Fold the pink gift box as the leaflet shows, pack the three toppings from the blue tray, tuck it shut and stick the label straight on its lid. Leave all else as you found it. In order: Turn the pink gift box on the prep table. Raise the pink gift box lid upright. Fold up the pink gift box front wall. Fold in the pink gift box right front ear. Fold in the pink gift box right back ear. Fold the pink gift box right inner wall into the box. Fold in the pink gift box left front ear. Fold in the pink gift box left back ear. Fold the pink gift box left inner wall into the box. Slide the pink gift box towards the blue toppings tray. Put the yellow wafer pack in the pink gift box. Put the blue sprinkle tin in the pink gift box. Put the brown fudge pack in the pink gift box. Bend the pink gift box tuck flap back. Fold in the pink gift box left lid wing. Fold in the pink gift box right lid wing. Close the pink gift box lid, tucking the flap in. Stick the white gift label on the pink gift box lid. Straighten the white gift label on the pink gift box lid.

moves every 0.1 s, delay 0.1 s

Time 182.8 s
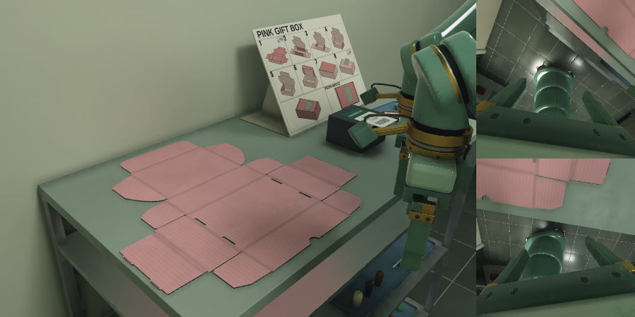C527 R577596421500600500538500592110e632506454 L558585362500600500539500592110e600533303

hold
B502502497
B506506488
B511511477
B517516467
B522520457
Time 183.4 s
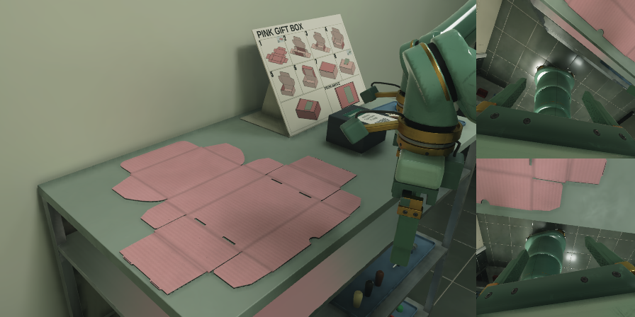C527 R577596423500600500544500590110e633506452 L554585365499600500545500590110e591533303

B526523451
R500500500 B529525446
B529526443
B529526444
B528524447
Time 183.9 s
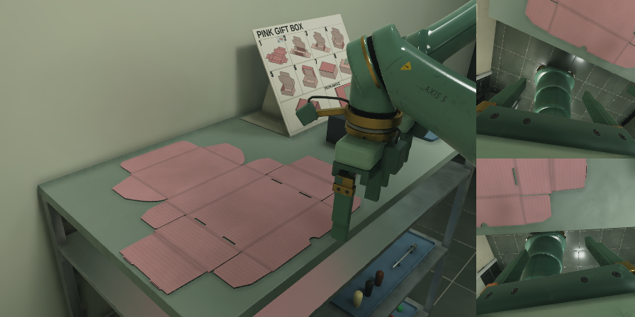C527 R575596428500600500560500580110e636506448 L542585376500600500560500580110e571533307

B525522452
B520519460
B516515469
B510509481
B504504492
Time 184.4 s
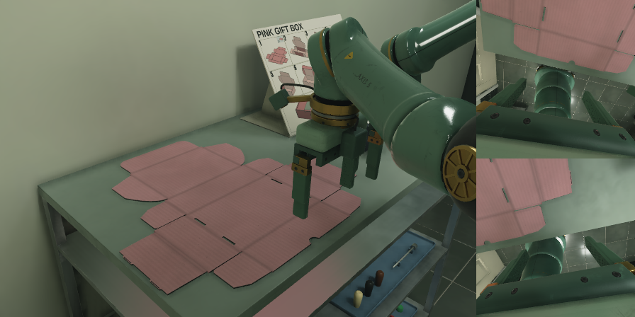C527 R574596433500600500571500570110e637506443 L534585386500600500571500570110e550533315

hold
hold
hold
hold
hold
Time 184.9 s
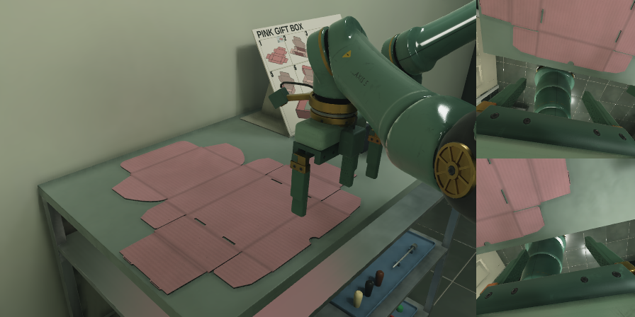C527 R574596433500600500572500570110e637506442 L534585387500600500572500569110e548533316

hold
hold
R500499500 L500499500
Re501503502 Le502505501
Re502505504 Le504510501
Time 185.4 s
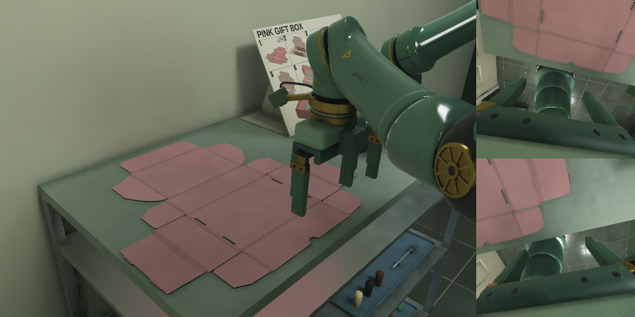C527 R574596433500600500572500570110e637506442 L534585387500600500572500570110e549533316

Re503507505 Le505512502
R501500499 L501500500
R500500499
hold
hold
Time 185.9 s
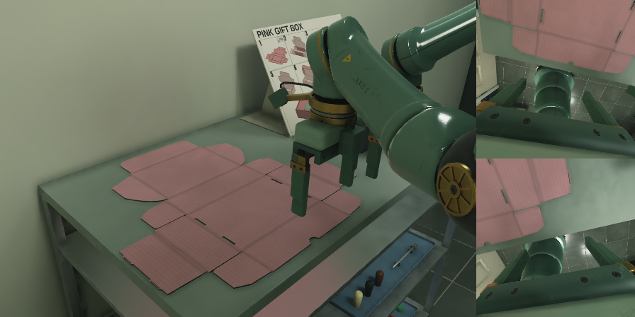C527 R574596433500600500572500570110e638509444 L534585387500600500572500570110e550537316

R500500500
hold
L499499499500500500494
R496500498501500501500 L493500496502502501500
R492500497503500503500 L487501492504504502487
R488501495504500504500 L480502487505506502500
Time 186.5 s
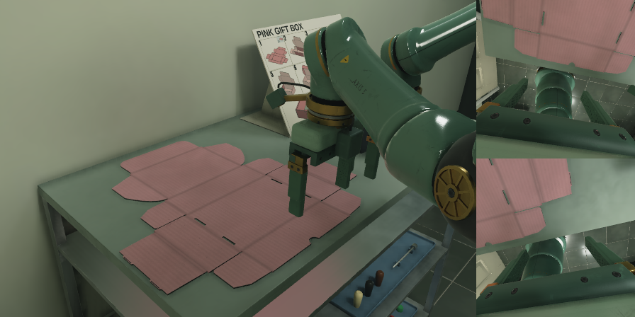C527 R573596433498600502572500570110e638509443 L531585385498600503574499567093e548538313

R485502493505500505500 L473502483507508503487
R483502493506500506500 L469502481508510503500
R482501492507500507500 L469502480508510504488
R481501492507500507500 L468502479509510504500
R480501492507500507500 L468503479509510504487
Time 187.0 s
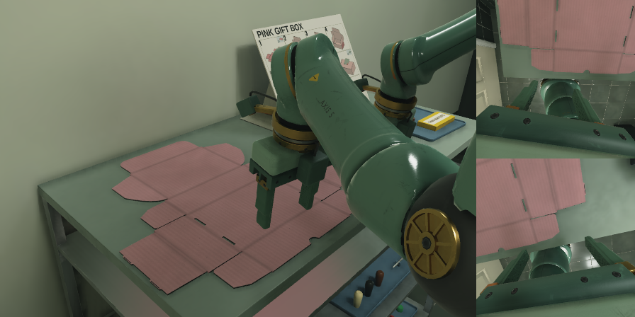C527 R563597429487598513572500570110e634513439 L515586375494598518585496553068e535537295

R481502493507500507500 L468503480509510504500
R482502493507500507500 L467503480509511504487
R483502494507500507500 L467503480509511504500
R483502493507500507500 L467502480509510504487
R482502492507500507500 L467501480509510503500
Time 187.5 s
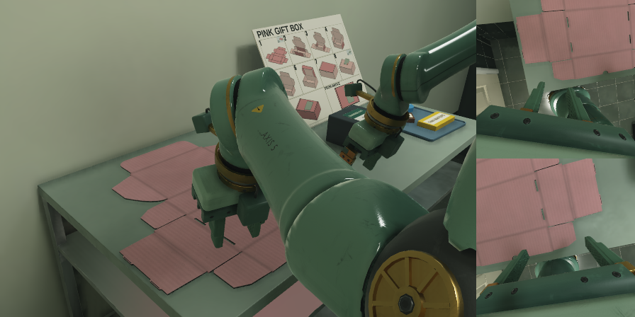C527 R554598426477594524572500570110e630517435 L499588366492594534593495536030e526532280

R481502492507500507500e488508490 L467501479509510504487
R481502492507500506500 L467501480509510504500
R481501492507500506500 L469501481508510504492
R483501494506500506500 L469501482508510504500
R485501495505500506500 L472502483508509504493e491489489
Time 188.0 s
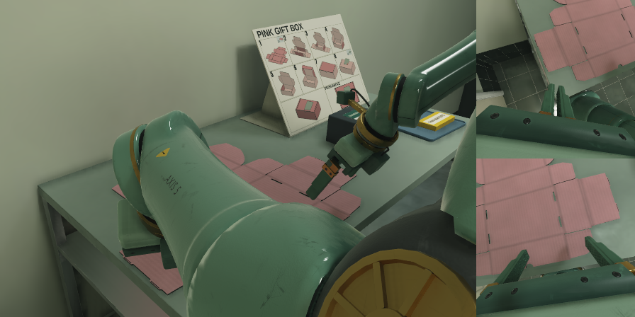C527 R543599421465586537572499570110e623522427 L479589354494586551599498515007e515521265

R488500496505500505500 L477501486506507503500
R491500496504500504500 L483501489504505502500
L491501494503503501500
R499500499 L498501498501501501500
hold
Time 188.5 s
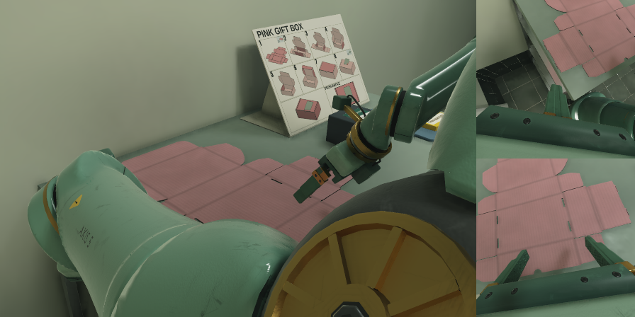C527 R539600420461582542572499569110e620524424 L471590349496581558600500507000e513518263

hold
hold
L501499500
R500499500
Re501504504 Le499504498
Re502507506 Le498506496
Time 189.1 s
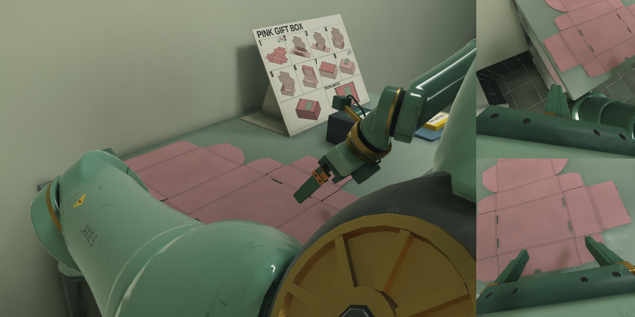C527 R539599420460582541572500569110e620525424 L472589349496582558600500507000e513519263

Re503509506 Le497506495
Re502510505 Le496506495
R500499500e503512506 L500499500e495507495
Re503513506 Le495508494
Re503515506 Le495509494
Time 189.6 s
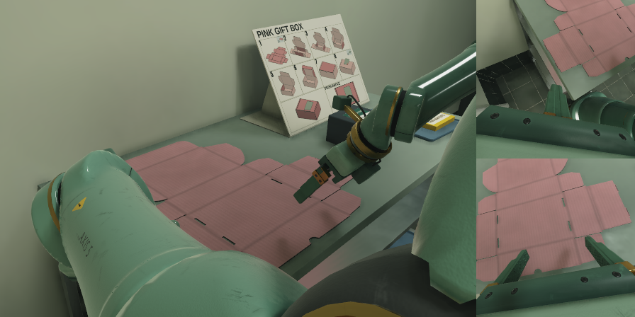C527 R539600420460582541572500569110e621529427 L472589349495582557600500507000e512522260

R500499500e503516507 Le494509493
Re502517507 Le493509493
Re502518506 Le492508494
Re501519505 Le493508494
Re501518505 Le493508494
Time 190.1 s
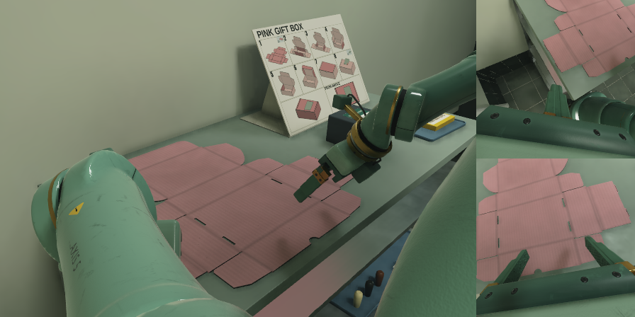C527 R539599420460582541572500570110e623538430 L472589349496582557600500507000e508527257

Re500519505 Le492507495
Re500519505 Le492507495
Re499519505 Le492507495
R500500500e499520505 Le492506495
Re498520504 Le492505496
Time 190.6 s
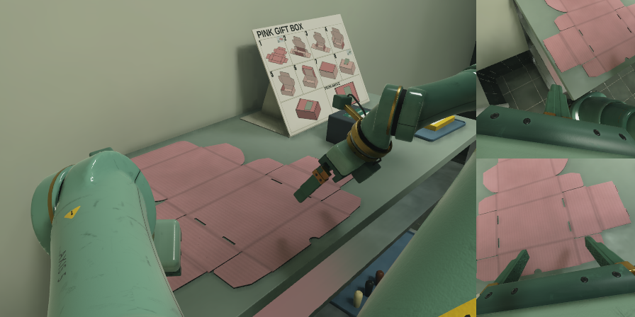C527 R539599420460582541572500570110e623548433 L472589349496582557600500507000e504531254

Re498520503 Le492505496
Re497520503 Le492504496
Re497520503 Le492503497
Re496519503 Le493503497
R500500500e496516502 Le494502498
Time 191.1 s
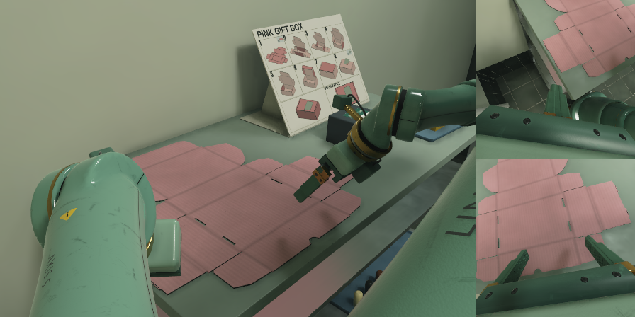C527 R539599420460582541572500570110e622559435 L472589349495582557600500507000e500533251

R500501500e497513501 L501501500e495501499
Re498510500 L501501500e497501499
hold
Re499505500 Le498501500
hold
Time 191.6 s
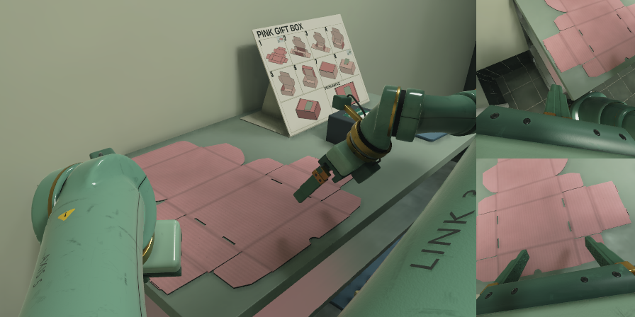C527 R539599420460582541572500569110e621566436 L472589350496582558600500507000e498533250

hold
hold
hold
R495502498 L495504502501500500500
R488503497501500501500 L488507505502500500500
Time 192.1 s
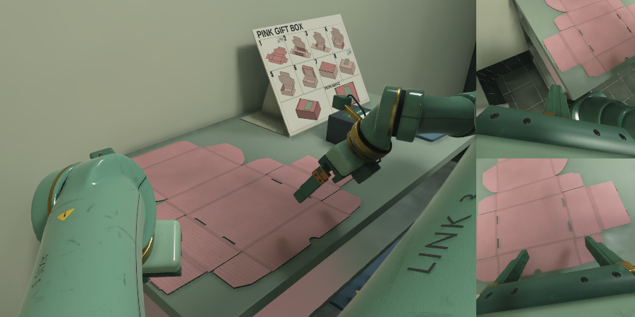C527 R539600420460582542572500569110e620567436 L471590350496582558600500507000e498533250

R482504497502499502500 L479509509503500500500
R479506496502499502500 L474511511504500500500
R477509497502500502500 L471514512505500500500
R477510498502500503500 L469517512505500501500
R477511501502499503500 L468517513505500501500
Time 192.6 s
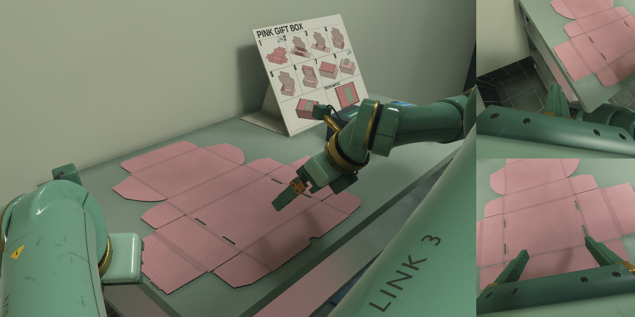C527 R526604418457579544572500570110e611567432 L457597356496577564600500506000e497546260

R478512503502499502500 L468516513505499501500
R481513504502500502500e486495498 L469515512505499501500
R484513503 L472514511504500501500
R488511504 L478511509503500501500
R492508503 L485508507502499501500
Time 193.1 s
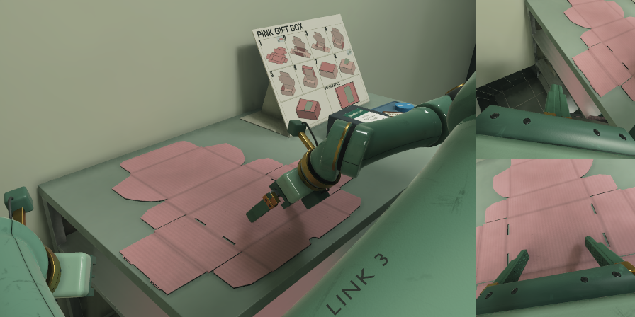C527 R517610420456577547572499570110e605565430 L442604362496571570600500506000e496555272

R497505502 L492504503
hold
hold
hold
hold
hold
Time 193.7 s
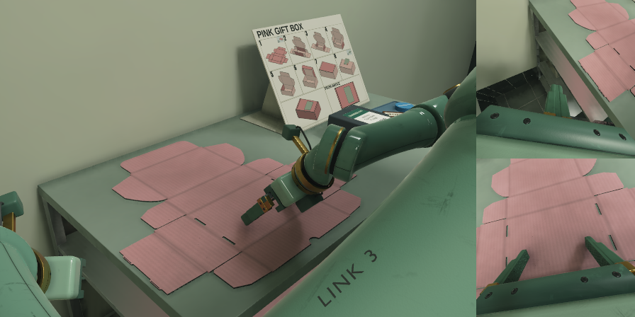C527 R515612421455577546571500570110e603564430 L439606363495571571600500507000e495557276

R500500500
R500501499
R500502499
R500503500
R500503501
R500502500
R500502499
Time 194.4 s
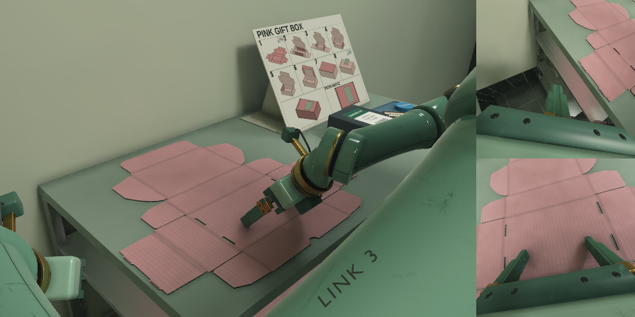C527 R515614421455577546572500570110e603565429 L439606363495571571600500507000e495557276

R501503499
R501505499
R501506499
R500500500
hold
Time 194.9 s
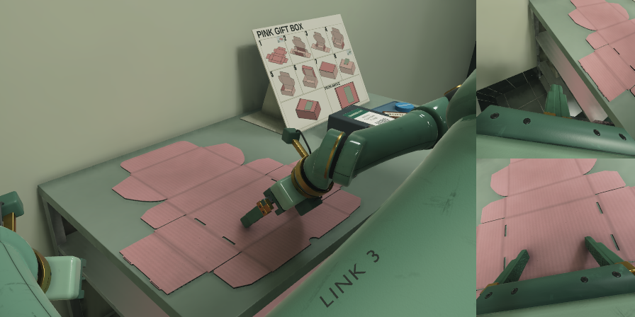C527 R515614421455576547572500570110e603565429 L440606363495571571600500507000e495557276

hold
R501500499
hold
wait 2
R500501499
R500502500
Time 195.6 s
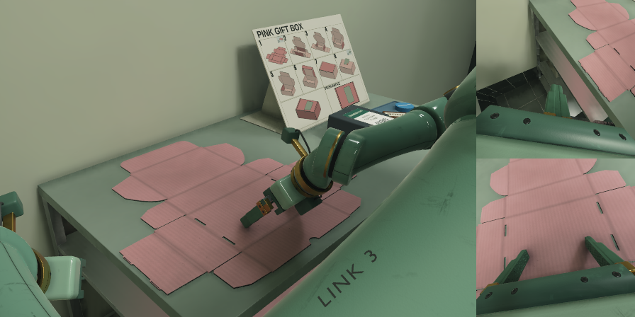C527 R515614421455576546572500570110e603565429 L439606363495571571600500507000e495557276

hold
hold
hold
R501502499500497500500
R502502499500495500500
R504502498500493500500
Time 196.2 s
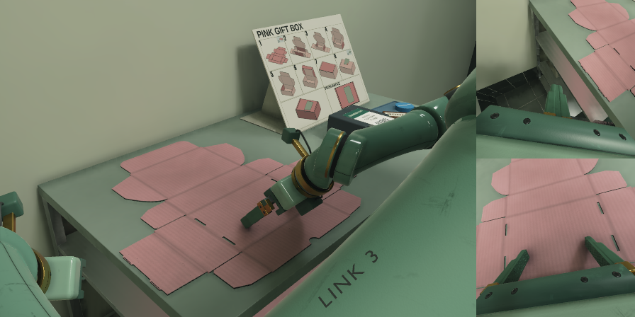C527 R515614421454576546570500572110e604565430 L439606363495571571600500507000e495557276

R506502498499492499500
R507503498499490499500
R507503498500489500500
R507503498500489500500
R507503498499489499500
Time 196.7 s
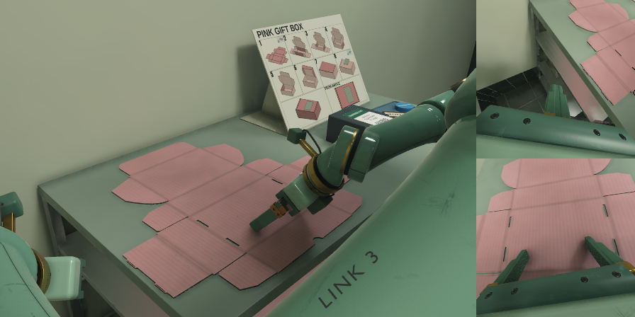C527 R518614419447576538557500582110e608563435 L439606363495571571600500507000e495557276

R507503498499490499500
R507503498500490499500e508491513
R507503498500489499500
R507503498500489499500
R507503498500489499500
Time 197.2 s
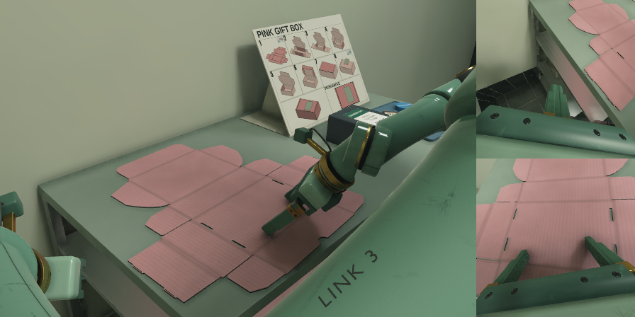C527 R521614418440576526539500592110e614559442 L439606363495571571600500507000e495557276

R506503498500489499500
R506503498500489499500
R507503498500489499500
R507503499500488499500
R506503498500489499500
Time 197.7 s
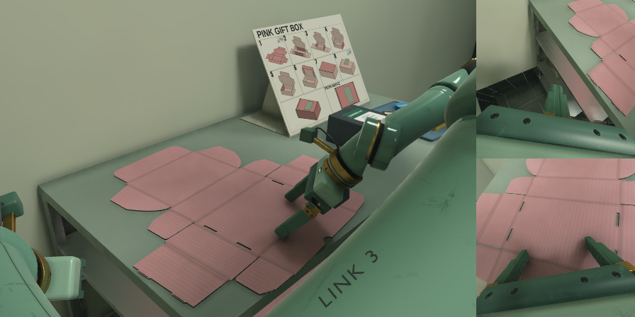C527 R523614417437576515522500597110e617556446 L439606363495571571600500507000e495557276

R506503498500489499500
R506503498500489499500
R506503499500489499500
R505503499500490499500
R504503499500492499500e499489507
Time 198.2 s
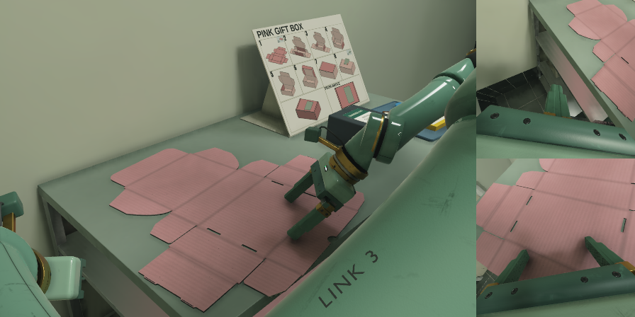C527 R526614416435576502502500600110e621550451 L440606363495571571600500507000e495557276

R503503499500494499500
hold
R501503500500498499500
hold
hold
R501502500500499499494 L504498507500499500500
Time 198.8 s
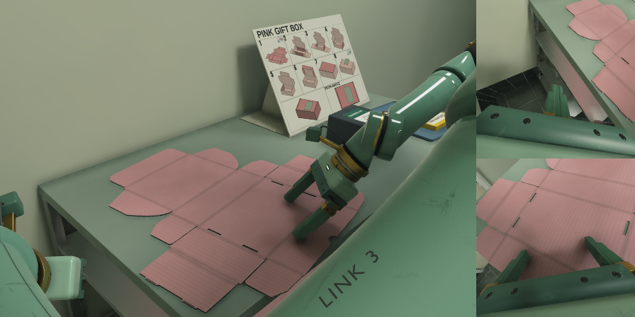C527 R526614415435576499497500600110e620548452 L440606363495571571600500507000e495557276

R501501500500499499483 L510496515500498500500
L515494524500497500500
R500500500500499500488 L517494530500496500500
L518494535500496500500
R500500500500500500487 L517494538500496500500
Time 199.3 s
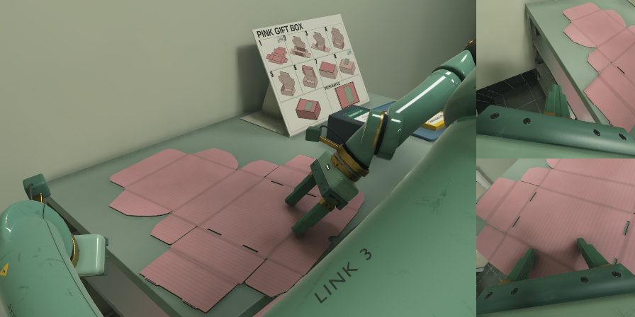C527 R527614415435576498497500600081e620548452 L445604373492571570599500511000e495559279

R500500500 L517496538500496500500
R500500500500500500487 L517497538500495500500
L516498538500495500500
R500500500500500500487 L514499539500496500500
L513502539500496500500
